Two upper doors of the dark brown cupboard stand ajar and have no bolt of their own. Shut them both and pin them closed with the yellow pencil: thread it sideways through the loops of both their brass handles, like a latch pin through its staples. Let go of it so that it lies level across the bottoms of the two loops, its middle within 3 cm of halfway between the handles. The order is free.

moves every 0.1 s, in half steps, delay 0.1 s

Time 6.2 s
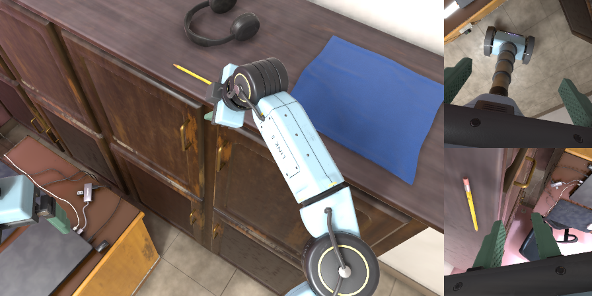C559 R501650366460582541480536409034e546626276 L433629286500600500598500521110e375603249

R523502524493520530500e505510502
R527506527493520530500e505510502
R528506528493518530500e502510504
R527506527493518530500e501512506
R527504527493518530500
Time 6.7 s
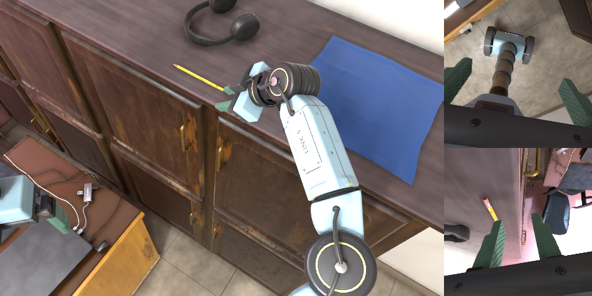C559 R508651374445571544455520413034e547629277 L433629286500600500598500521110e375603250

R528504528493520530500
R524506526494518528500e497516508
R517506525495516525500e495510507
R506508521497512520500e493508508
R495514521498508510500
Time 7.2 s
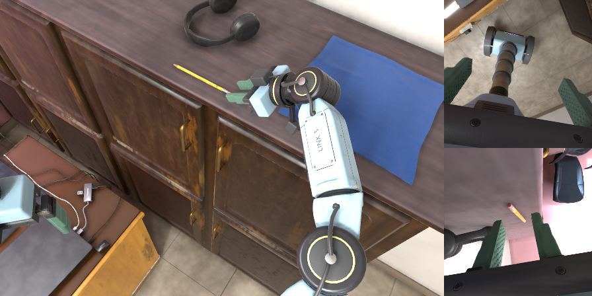C559 R514653381436558550440501420034e546633280 L433629286500600500598500521110e375603249

R492512515499502503500
R496506509
R499502503500500500500
hold
hold
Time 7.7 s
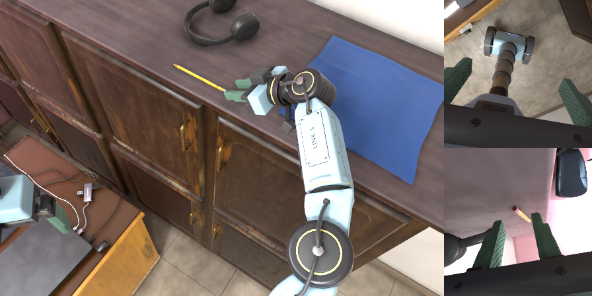C559 R513654383435557550439500421034e544634282 L433629286500600500598500521110e375603250

hold
hold
R496504502
R496506505
R492506506
R492504506
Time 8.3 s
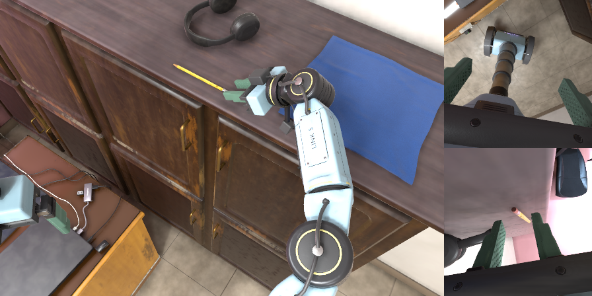C559 R512655383435557550439500421034e543634282 L433629286500600500598500521110e375603250

R492506506
R494506505
R494506505
R494504505
R492504506
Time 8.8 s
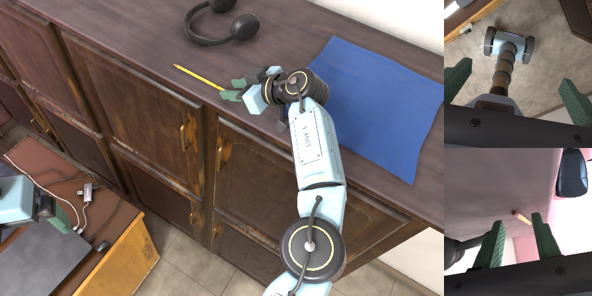C559 R510657385436558550439500421034e541635284 L433629286500600500598500521110e375603250

R494506505
R497508504
R499508503
R498506501
R500506500
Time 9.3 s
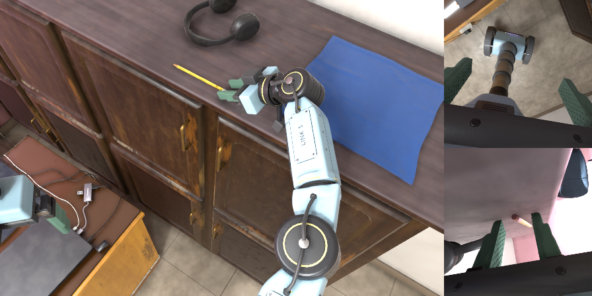C559 R509658386435557550439500421034e540636285 L433629286500600500598500521110e375603250

R500508500
R498512501
R500500500
hold
hold
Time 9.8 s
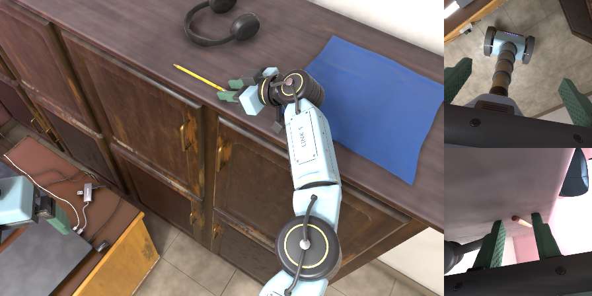C559 R509658386435557550439500421034e540636285 L433629286500600500598500521110e375603250

hold
hold
hold
hold
R500502500500500500466
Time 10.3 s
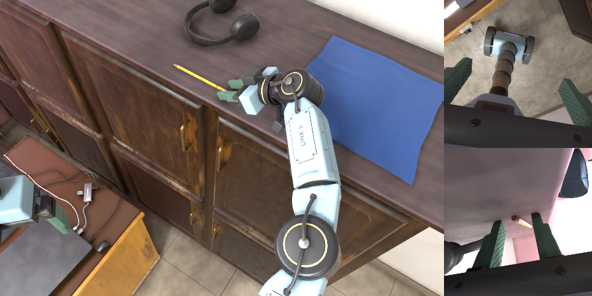C559 R509658386435557550439500421034e540636285 L433629286500600500598500521110e375603250

hold
hold
hold
hold
hold
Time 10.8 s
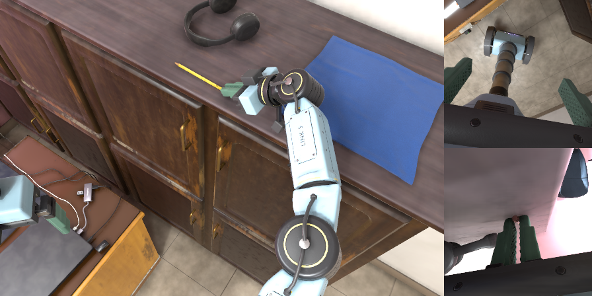C559 R509658386435557550439500421006e540636285 L433629286500600500598500521110e375603250

R500500500
R504492498
R507480496
R512468492
R511464490
R507474492
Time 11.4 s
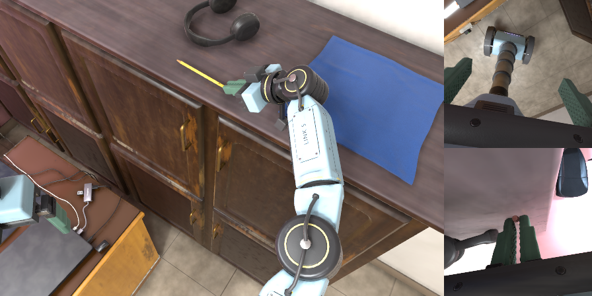C559 R511654385435557550439500421006e540634284 L433629286500600500598500521110e375603250

hold
hold
hold
R501498484507500496500
R501494463513500491500
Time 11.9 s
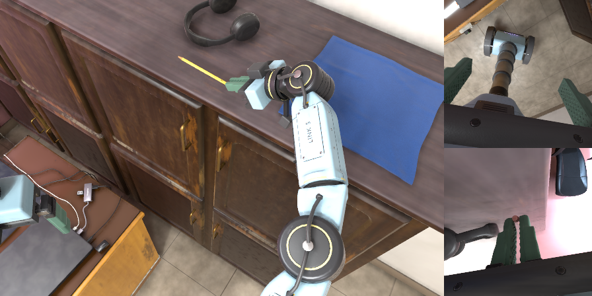C559 R511652384436558551439501421006e543632281 L433629286500600500598500521110e375603250

R502490443519498488500
R499490433521498485500
R497490425525498483500
R496492417528498481500
R499498415529496478500e567522416
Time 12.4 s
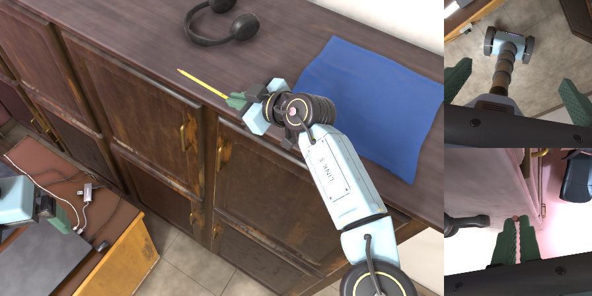C559 R511649367443554562441526424006e565628259 L433629286500600500598500521110e375603250

R505508419529496478500
R515522432529496478500
R520536443529496478500
R526552455529498478500
R535564467531498477500
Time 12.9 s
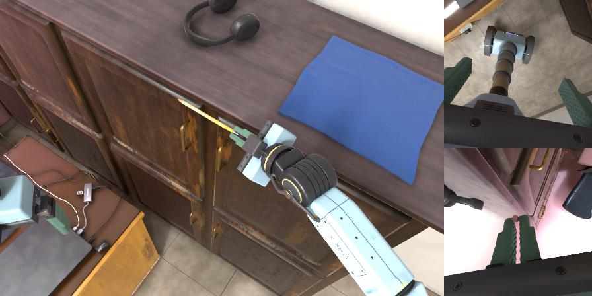C559 R514655347451544576451558435006e579648242 L433629286500600500598500521110e375603250

R540572473531498477500e513648455
R542578476531498477500
R544580477531498477500
R543578478530498480500
R543580478530498480500
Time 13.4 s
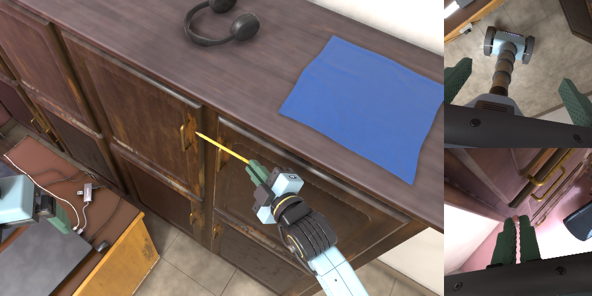C559 R525675340458528586467584456006e578686227 L433629286500600500598500521110e375603250

R542580476531498477500e483554428
R537570481528498481500e491522439
R529556487521498485500e500502460
R526548493518498486500e501500475
R530548498518500486500e478538480
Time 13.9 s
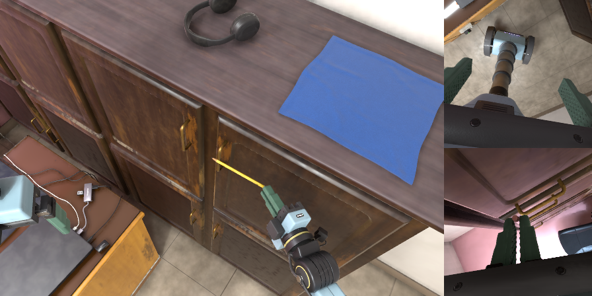C559 R535694335460513591483596479006e576693213 L433629286500600500598500521110e375603249

R536552504518500486500
R535554511516500487500
R532556522512498492500e426594522
R528554528506498495500e440566533
R521542528503500496500
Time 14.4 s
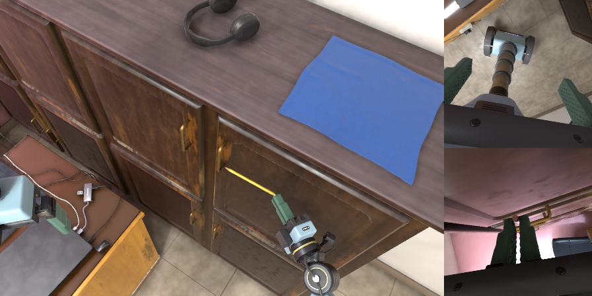C559 R544708339460503592492599493006e558716216 L433629286500600500598500521110e375603250

R515528521
R508514512502500499500
hold
hold
hold
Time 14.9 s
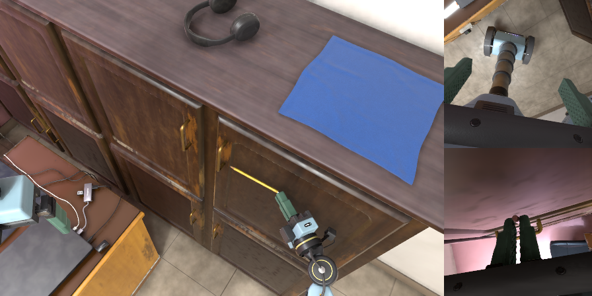C559 R546713343460502592493600494006e555719219 L433629286500600500598500521110e374603250

hold
R484502508
R467506519500502500500
R454508528
R446510535
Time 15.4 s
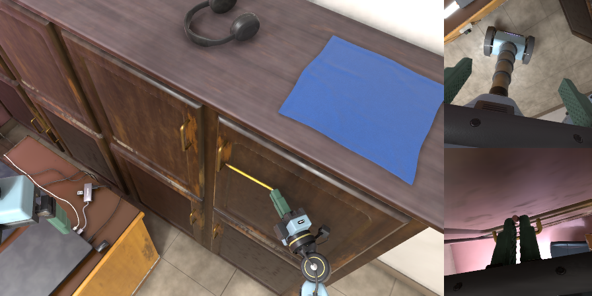C559 R540714347461502592493600494006e554719222 L433629286500600500598500521110e375603250

R440508537
R440508540
R438506541
R439506538
R442506536
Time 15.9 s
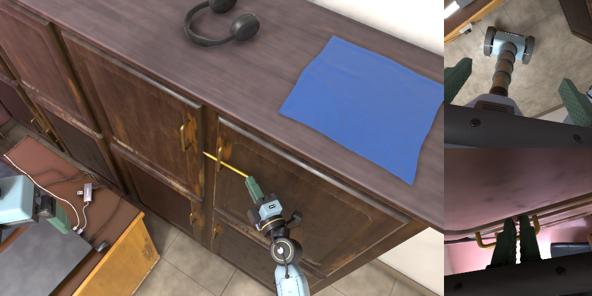C559 R523716358461502592493600494006e552719232 L433629286500600500598500521110e375603250

R446508535
R455506530500502500500
R466506522
R481504512
R495500503
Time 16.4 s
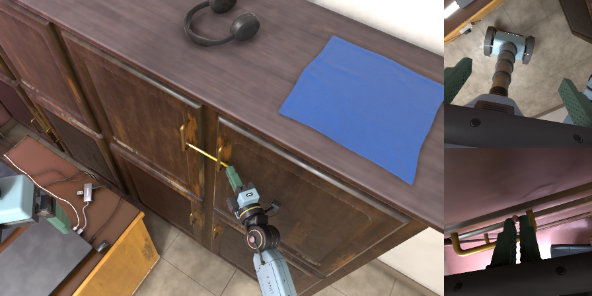C559 R512717365461502592493600494006e549719240 L433629286500600500598500521110e375603250

hold
hold
R496502500
R489506501
R490506503
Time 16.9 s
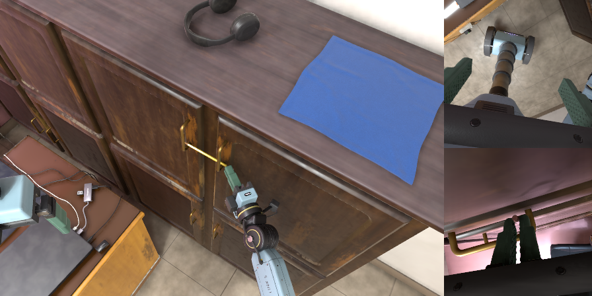C559 R511718365461502592493600494006e548720240 L433629286500600500598500521110e375603250

R495506503
R498504501
hold
hold
R500502500500498500516
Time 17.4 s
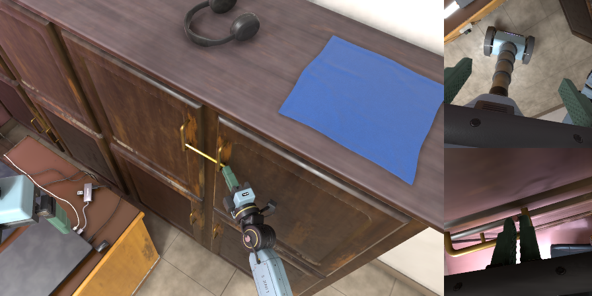C559 R510719365461502592493600494006e547720241 L433629286500600500598500521110e375603250

hold
hold
hold
R500498496
R503498489
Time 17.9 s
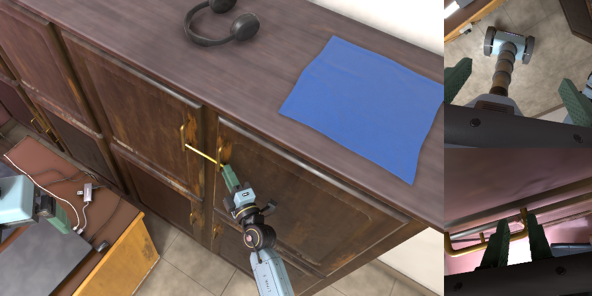C559 R510719365461502592493600494022e549719241 L433629286500600500598500521110e375603250

R511498474
R518498457
R524498438500500500540
R529496425500500500540e531494425
R527496425500500500540e517500424
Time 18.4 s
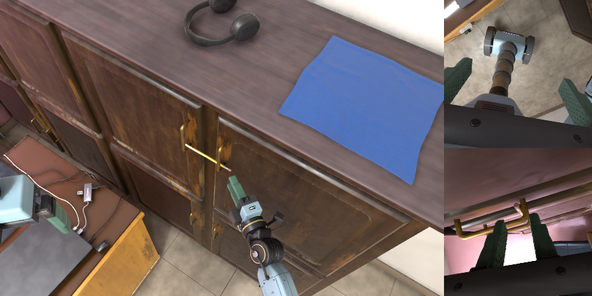C559 R516718351461503592493600494044e555718227 L433629286500600500598500521110e375603250

R523496439500500500540e500508435
R516496460500500500540e493508456
R505500484500500500537
hold
hold
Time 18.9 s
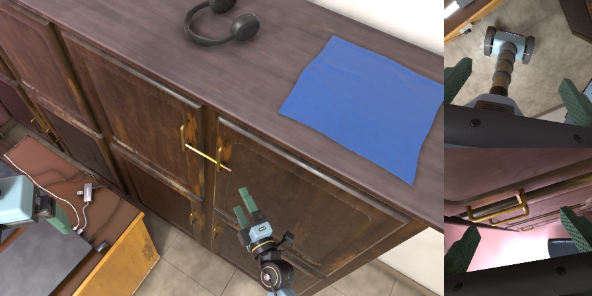C559 R520718342461503592493600494109e555719217 L433629286500600500598500521110e375603250

R500500500
hold
hold
hold
hold
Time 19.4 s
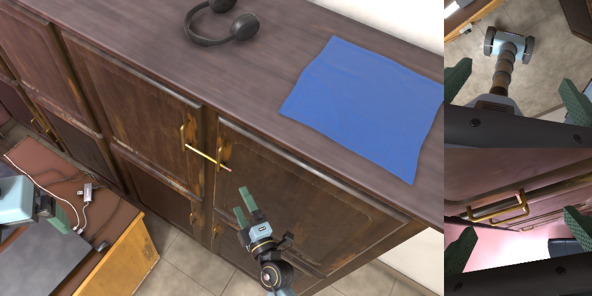C559 R520718342461503592493600494110e555719217 L433629286500600500598500521110e375603250

hold
hold
hold
hold
hold
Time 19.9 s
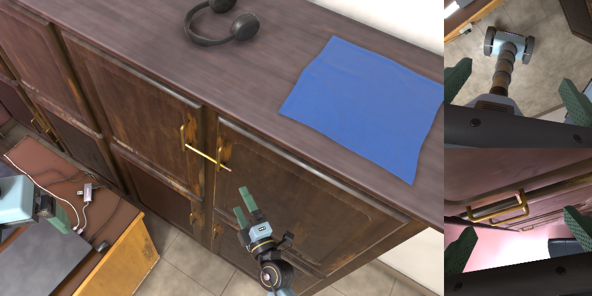C559 R520718342461503592493600494110e555719217 L433629286500600500598500521110e375603250

done
